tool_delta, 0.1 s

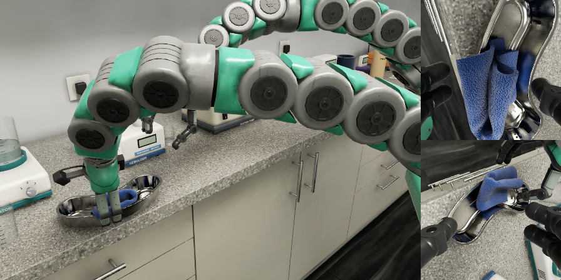R -114 300 707, -49 75 -45, -71 -64 -29, 62, tips 0 -40 146, 12 39 147, -12 39 147. L -233 405 600, -20 91 37, -41 -42 81, 74, tips 0 46 145, 12 -45 147, -12 -45 147. Camera 473, -1 41 91, 100 2 0

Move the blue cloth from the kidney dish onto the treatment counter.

R500500500500500500499t500500500i500500499m500500500 L499496509500500500499t500500500i500500500m500500500
